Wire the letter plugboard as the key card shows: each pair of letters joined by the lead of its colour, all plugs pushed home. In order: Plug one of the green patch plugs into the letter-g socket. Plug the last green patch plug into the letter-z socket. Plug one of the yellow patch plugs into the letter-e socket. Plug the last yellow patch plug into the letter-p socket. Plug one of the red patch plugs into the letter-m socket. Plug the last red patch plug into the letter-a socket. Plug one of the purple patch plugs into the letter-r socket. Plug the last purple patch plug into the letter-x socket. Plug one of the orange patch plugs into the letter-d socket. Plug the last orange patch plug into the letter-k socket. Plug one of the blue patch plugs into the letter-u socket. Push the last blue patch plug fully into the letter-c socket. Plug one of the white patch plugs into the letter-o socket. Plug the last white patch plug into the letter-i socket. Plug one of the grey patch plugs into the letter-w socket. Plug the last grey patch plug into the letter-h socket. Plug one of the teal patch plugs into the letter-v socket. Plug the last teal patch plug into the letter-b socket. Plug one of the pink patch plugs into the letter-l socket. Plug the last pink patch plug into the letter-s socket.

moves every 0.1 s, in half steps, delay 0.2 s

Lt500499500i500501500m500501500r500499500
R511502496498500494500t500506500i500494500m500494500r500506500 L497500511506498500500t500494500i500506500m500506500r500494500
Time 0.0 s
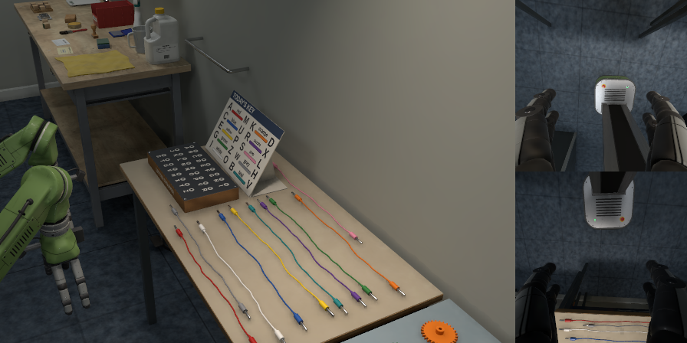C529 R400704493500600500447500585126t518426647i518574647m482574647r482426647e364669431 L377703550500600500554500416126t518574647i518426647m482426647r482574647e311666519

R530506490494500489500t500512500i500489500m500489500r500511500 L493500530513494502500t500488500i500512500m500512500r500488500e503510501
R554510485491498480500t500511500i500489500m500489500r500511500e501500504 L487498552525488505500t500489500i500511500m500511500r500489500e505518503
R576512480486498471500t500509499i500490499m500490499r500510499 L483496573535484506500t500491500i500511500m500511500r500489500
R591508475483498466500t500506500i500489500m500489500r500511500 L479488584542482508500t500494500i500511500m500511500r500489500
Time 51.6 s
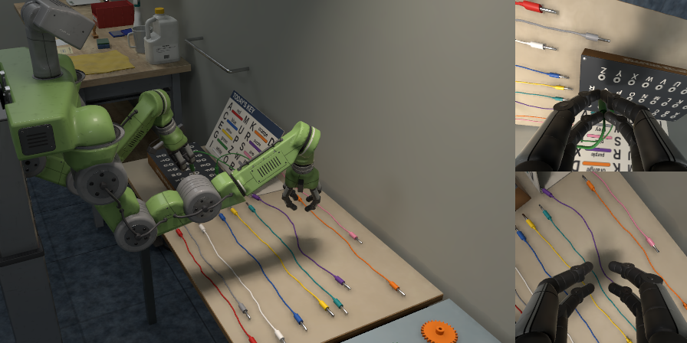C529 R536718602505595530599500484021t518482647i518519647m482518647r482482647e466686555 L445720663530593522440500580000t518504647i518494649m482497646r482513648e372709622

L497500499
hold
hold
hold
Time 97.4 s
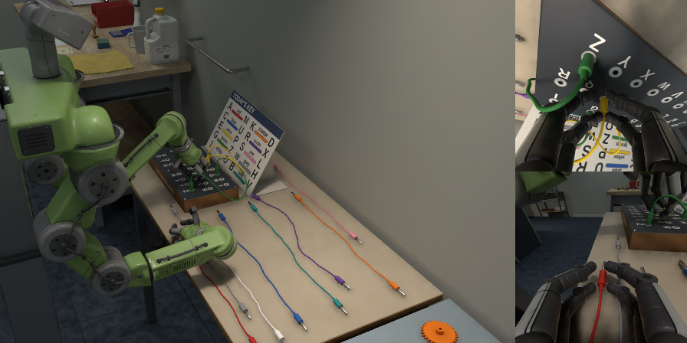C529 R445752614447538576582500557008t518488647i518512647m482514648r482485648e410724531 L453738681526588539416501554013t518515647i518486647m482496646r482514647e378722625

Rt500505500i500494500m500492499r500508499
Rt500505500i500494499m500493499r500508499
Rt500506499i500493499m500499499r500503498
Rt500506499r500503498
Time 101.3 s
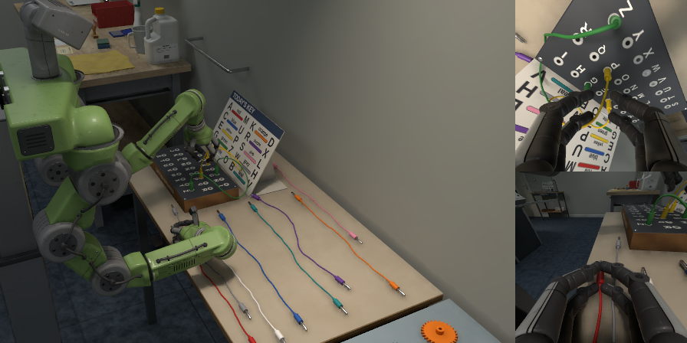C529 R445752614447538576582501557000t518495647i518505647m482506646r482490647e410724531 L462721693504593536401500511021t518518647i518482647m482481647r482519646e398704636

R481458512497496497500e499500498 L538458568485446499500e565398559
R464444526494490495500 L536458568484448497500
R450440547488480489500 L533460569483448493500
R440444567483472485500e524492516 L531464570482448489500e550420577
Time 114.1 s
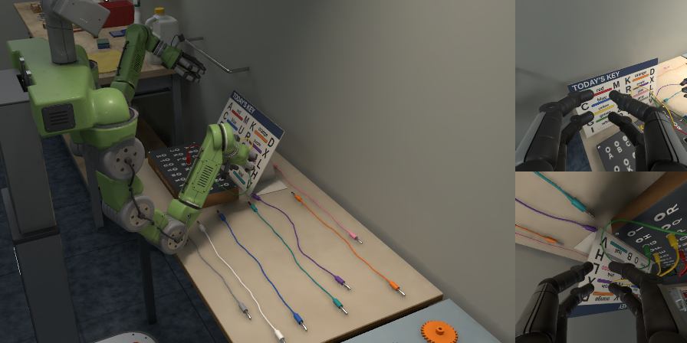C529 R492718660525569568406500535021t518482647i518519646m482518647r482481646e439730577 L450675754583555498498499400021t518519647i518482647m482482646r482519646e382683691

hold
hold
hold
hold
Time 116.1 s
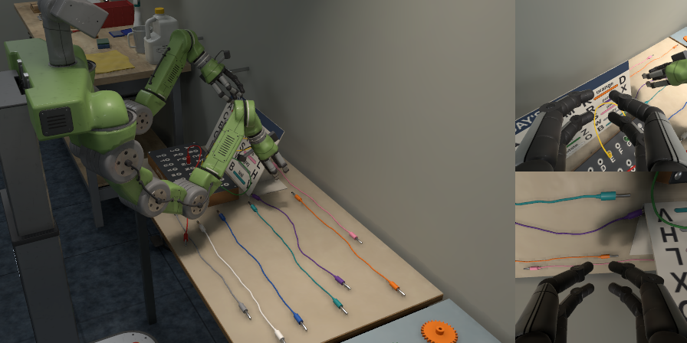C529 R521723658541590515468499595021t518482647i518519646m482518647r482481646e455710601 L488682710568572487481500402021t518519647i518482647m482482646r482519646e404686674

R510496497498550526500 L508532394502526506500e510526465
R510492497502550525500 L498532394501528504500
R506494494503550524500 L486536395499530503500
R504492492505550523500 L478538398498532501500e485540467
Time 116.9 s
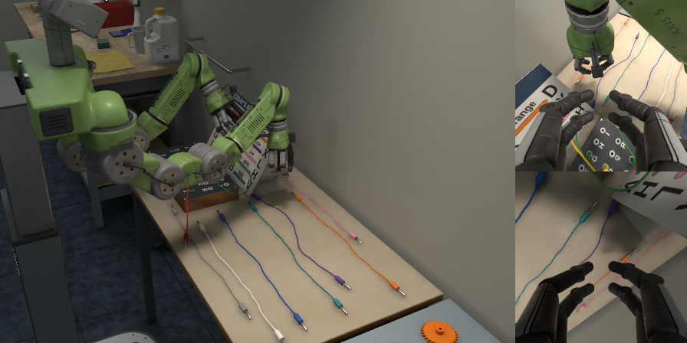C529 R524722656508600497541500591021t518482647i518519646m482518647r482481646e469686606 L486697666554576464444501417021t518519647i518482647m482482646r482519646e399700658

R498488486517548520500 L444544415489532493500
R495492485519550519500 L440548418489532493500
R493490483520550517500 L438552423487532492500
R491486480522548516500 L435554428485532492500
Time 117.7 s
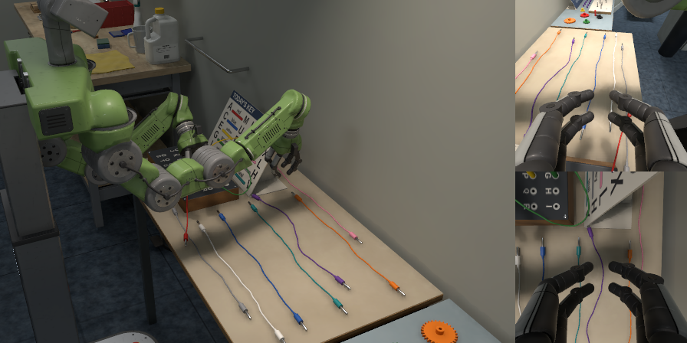C529 R522718651489595528592499539021t518482647i518519646m482518647r482481646e470688591 L461718631539562432413501451021t518519647i518482647m482482646r482519646e373716643

R469476470523542505500 L454576462486526496500
R468474470518534505500 L467570475491520499500
R471476476511522503500 L481554485496514499500
R477482482506510500500 L492538494497510499500
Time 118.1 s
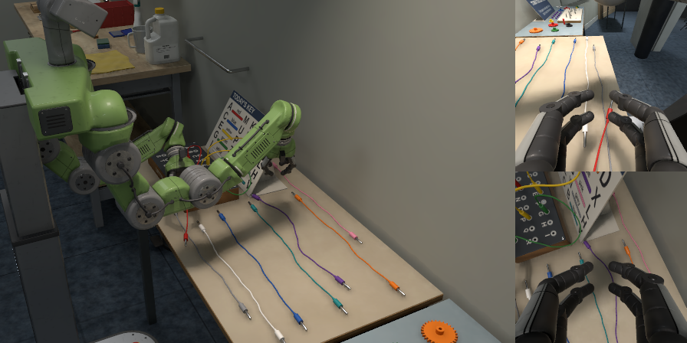C529 R517713645498588547600499507021t518482647i518519646m482518647r482481646e460697580 L449734621526553419405500469021t518519647i518482647m482482646r482519646e366720639

R487490492 L496520499
R495496497501500502500 L498506501
hold
hold
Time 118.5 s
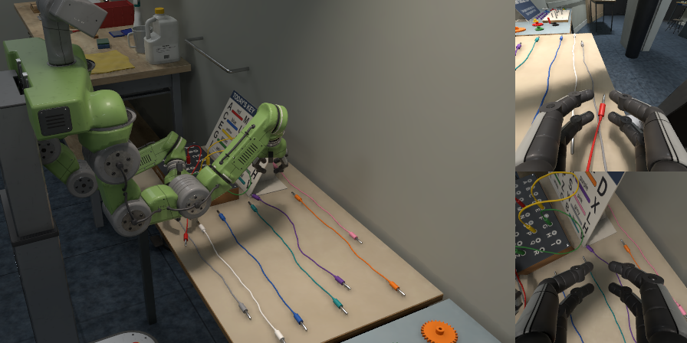C529 R513710642501586551600499499021t518482647i518519646m482518647r482481646e457698578 L447741620522551417403500475021t518519647i518482647m482482646r482519646e366721639

hold
hold
L498500501
R498500501 L499500503
hold
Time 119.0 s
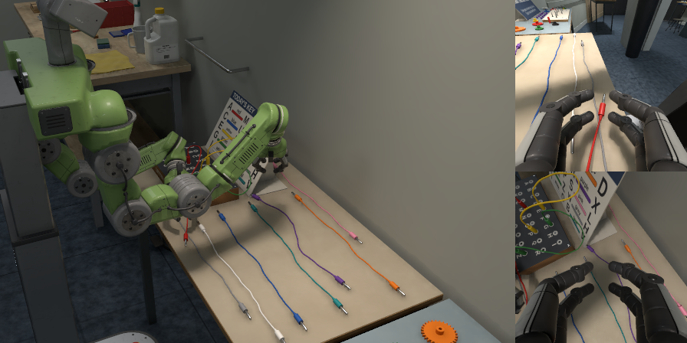C529 R513710642500586551600500499021t518482647i518519646m482518647r482481646e457698578 L448741620522552417403500475021t518519647i518482647m482482646r482519646e366721639

hold
L497498499
hold
L498506494
L503520489
L503532484
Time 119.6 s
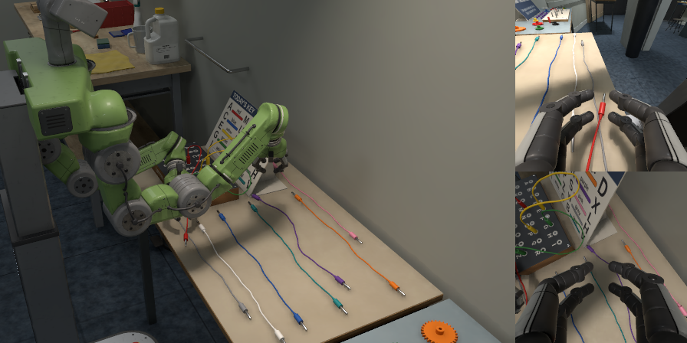C529 R513710643500586551600500499021t518482647i518519646m482518647r482481646e457698578 L447741620522552417403500475021t518519647i518482647m482482646r482519646e365721639

L503540482
L501538485500500500500
L501530489
L498520494
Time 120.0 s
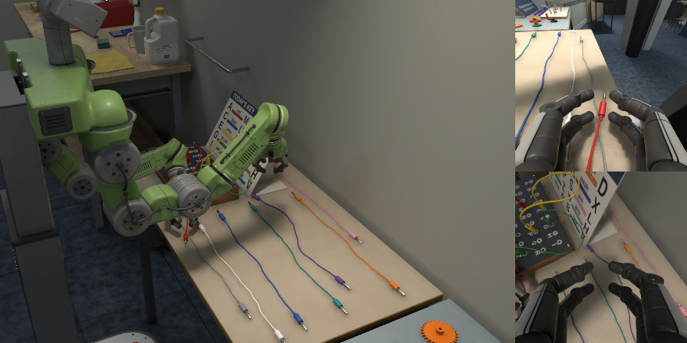C529 R513710643500586551600500499021t518482647i518519646m482518647r482481646e457698578 L448748617521551417403500475021t518519647i518482647m482482646r482519646e365724639

L499514498
L499508498
hold
L497504499
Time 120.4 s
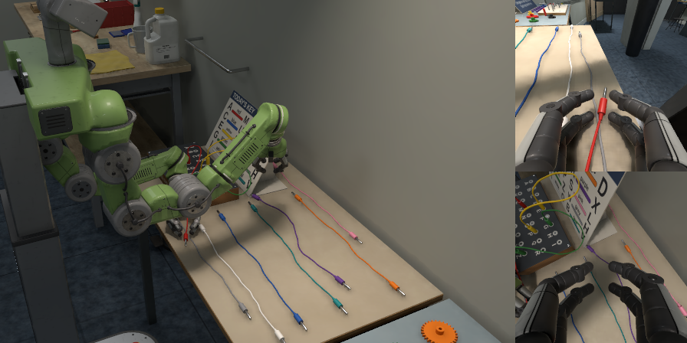C529 R513710643500586551600500499021t518482647i518519646m482518647r482481646e457698578 L449752616521551417403500475021t518519647i518482647m482482646r482519646e364725639

Lm500499500
hold
Lt500495500i500505500m500504500r500496500
hold
Lt500495500i500505500
Lt500495500i500506500m500505500r500495500
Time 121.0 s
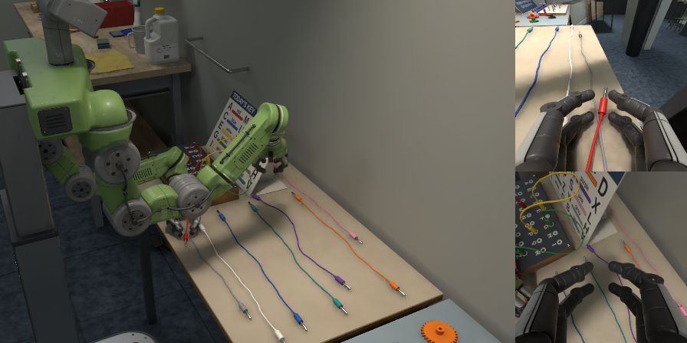C529 R513710643500586551600500499021t518482647i518519646m482518647r482481646e457698578 L449752616521551417403500475014t518515647i518485647m482483647r482518647e364725639

Lt500495500i500505500m500505500r500494500
Lt500495500i500506500m500505500
Lt500495500i500506500m500505500r500493500
Lt500495500i500506500m500505500r500493499
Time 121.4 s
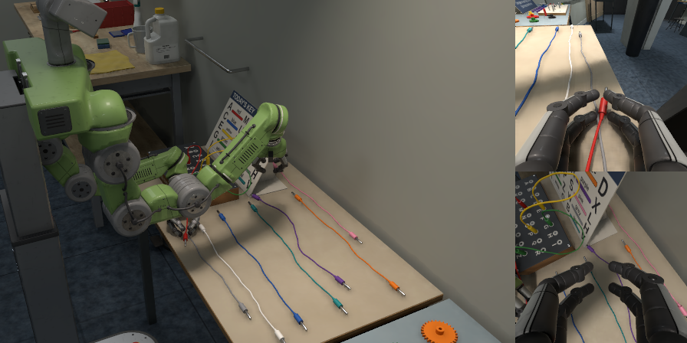C529 R513710643500586551600500499021t518482647i518519646m482518647r482481646e457698578 L449752616521551417403500475002t518509647i518491647m482488647r482517647e364725639

Lt500495500i500506500m500505500r500493499
Lt500494500i500507499m500506500r500492499
Lt500494499m500506500
Lm500506500r500492499
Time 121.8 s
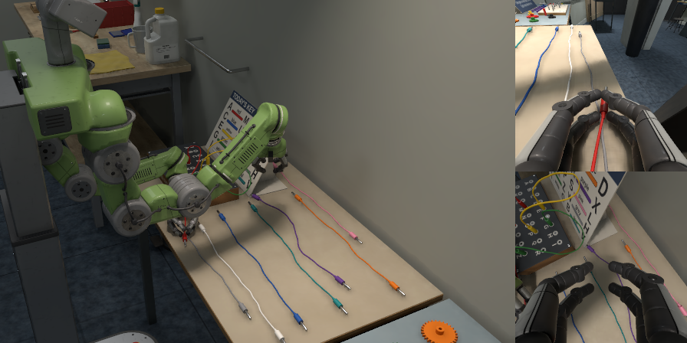C529 R513710643500586551600500499021t518482647i518519646m482518647r482481646e457698578 L448752616521551417403500475000t518506648i518493649m482493647r482515648e364725639

Lt500493497i500511496m500506497r500492497
Lt500488494i500518491m500513493r500484493
Lt500482491i500525487m500519489r500477489
Lt500480489i500528484m500522487r500474487
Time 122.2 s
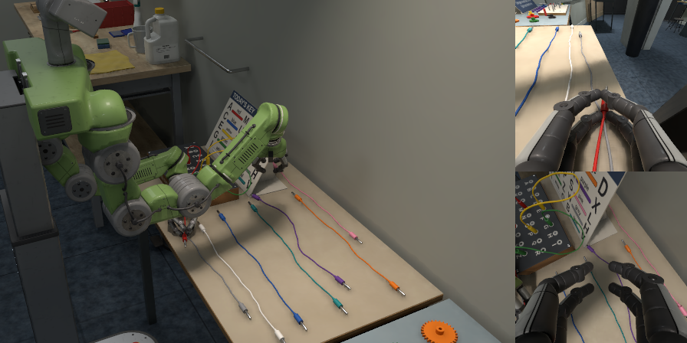C529 R513710643500586551600500499021t518482647i518519646m482518647r482481646e457698578 L449752616521551417403500475000t518505648i518494649m482496647r482515648e364725639

Lt500481490i500528484r500474488
hold
hold
hold
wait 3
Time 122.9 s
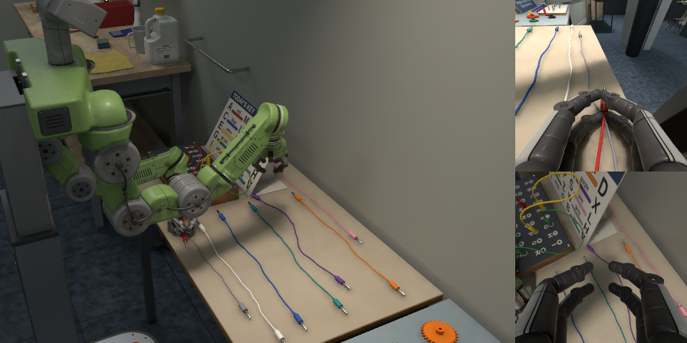C529 R513710643500586551600500499021t518482647i518519646m482518647r482481646e457698578 L449752616521551417403500475000t518504648i518494649m482497647r482514647e364725639

hold
hold
hold
hold
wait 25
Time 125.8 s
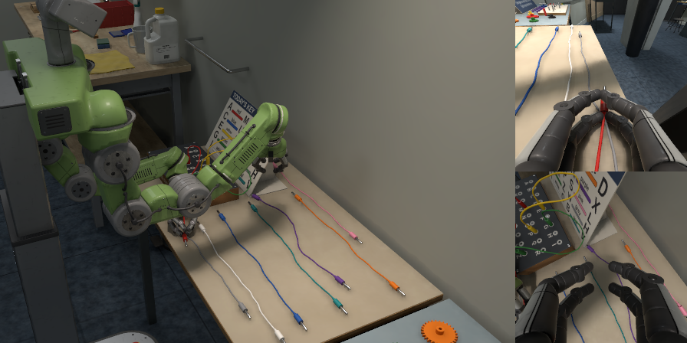C529 R513710643500586551600500499021t518482647i518519646m482518647r482481646e457698578 L449752616521551417403500475000t518504648i518494649m482497647r482514647e364725639

hold
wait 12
R508496485498498501500 L504492501506504500500
R521494466497496499500 L511480501511508501500
R534492447494500500500 L529464505518512503500
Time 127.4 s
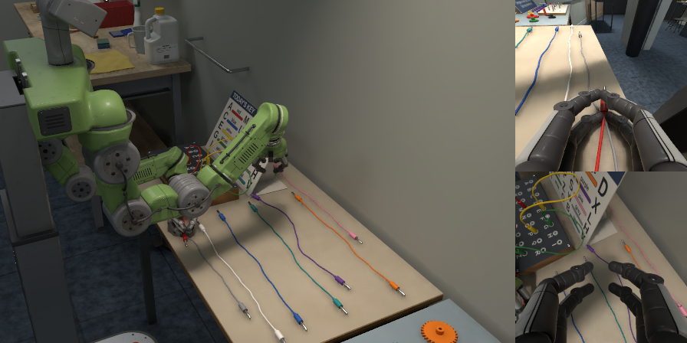C529 R513710642500586551600500499021t518482647i518519646m482518647r482481646e458698578 L449752616521552417403499475000t518504648i518494649m482497647r482514647e365724639

R540492435489506499500 L550452511525514505500
R546492427484518501500 L572448521533514504500
R550492425480528502500 L587450529537514505500
R546492433482528502500 L591454536539512504500
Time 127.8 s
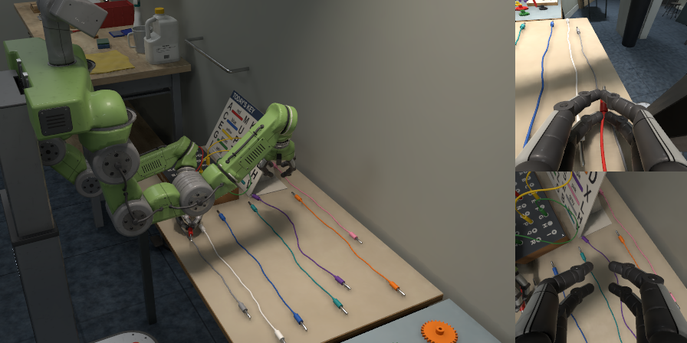C529 R521709630501589546600500497021t518482647i518519646m482518647r482481646e461693574 L457745618512564424401500484000t518504648i518494649m482497647r482513647e380720644

R538496442485524500500 L592456544539512502500
R526496456489516499500 L587458550538514501500
R516498470494510500500 L583456556540514500500
R506498486 L575456564542516499500
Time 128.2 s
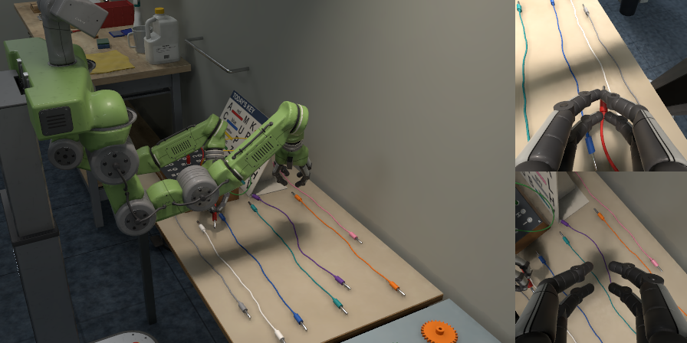C529 R531708616507594534598500478021t518482647i518519646m482518647r482481646e464688571 L477736627503583444400499495000t518504648i518494649m482497647r482513647e406706648

R499498496 L567456573541520497500
L556458579540524494500
L544458587539528492500
L530458593537530492500
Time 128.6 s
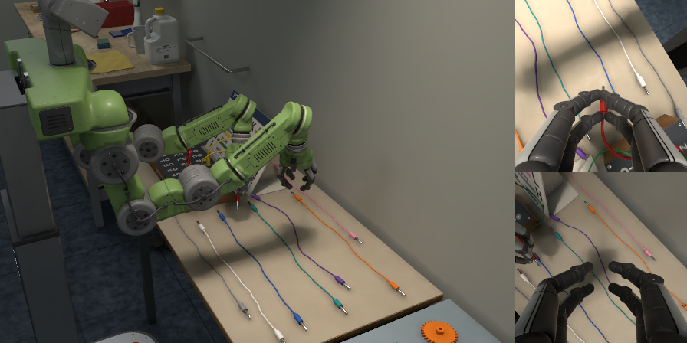C529 R533708613508594532597500475021t518482647i518519646m482518647r482481646e464687571 L493727642497595470400499509000t518504648i518494649m482497647r482513647e424689650

L516458598535534491500
L500460599532538488500
L486462601529540486500
L471464601525540488500
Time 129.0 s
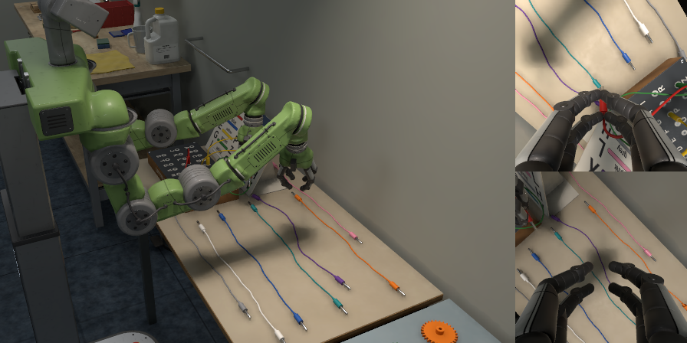C529 R533708613508594532597500475021t518482647i518519646m482518647r482481646e464687571 L499718663498600496405500532000t518504648i518494649m482497647r482513647e428682652

L462466598524540488500
L453470597519542488500
L446474595517542488500
L439476593513542489500
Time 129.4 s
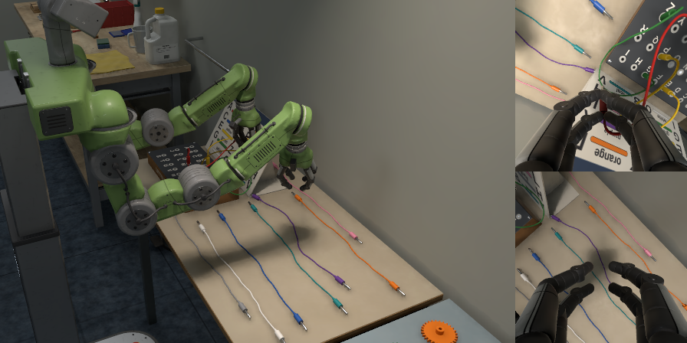C529 R533708614508594532597500475021t518482647i518519646m482518647r482481646e464687571 L494710685510599513419500559000t518504648i518494649m482497647r482513647e422687658

L434478590512542490500
L429480588509542489500
L426482584507542489500
L424486583507542489500
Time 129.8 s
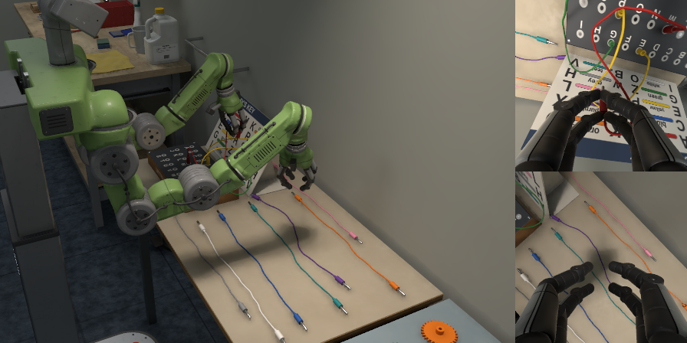C529 R533708614508594532597500475021t518482647i518519646m482518647r482481646e464687571 L482705705524596517442500581000t518504648i518494649m482497647r482513647e412693666

L422490579505542490500
L420496578504544492500
L417500577504544492500
L417506575501544491500
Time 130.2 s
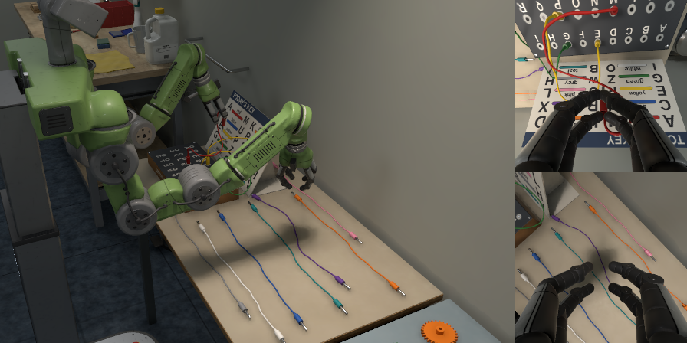C529 R533708614508594532597500475021t518482647i518519646m482518647r482481646e464687571 L466702722536593511470500596000t518504648i518494649m482497647r482513647e401695675

L416516571501544491500
L418530566501544489500
L423544560501542489500
L441554546499536490500
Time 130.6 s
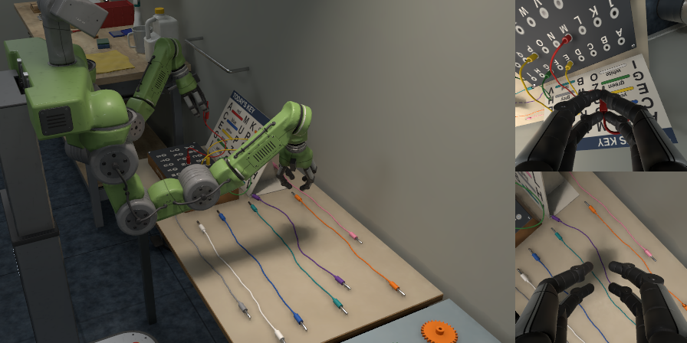C529 R533708614508594532597500475021t518482647i518519646m482518647r482481646e464687571 L448705738544590498504500600000t518504648i518494649m482497647r482513647e391694685

L461558529499528492500
L479550513500518494500
L490534503501508496500
L497516499
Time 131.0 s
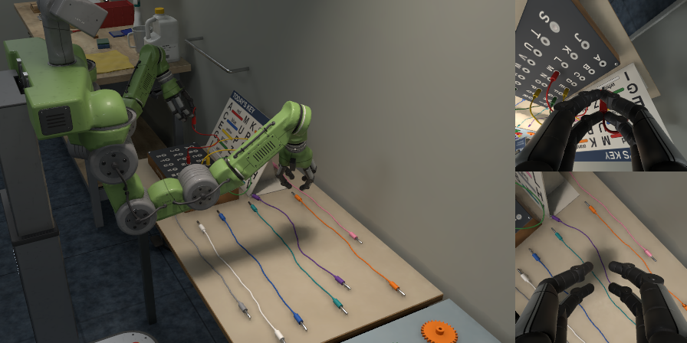C529 R532708614508594532597500475021t518482647i518519646m482518647r482481646e464687571 L437717747548586485528501596000t518504648i518494649m482497647r482513647e386698691

hold
L499498496
hold
hold
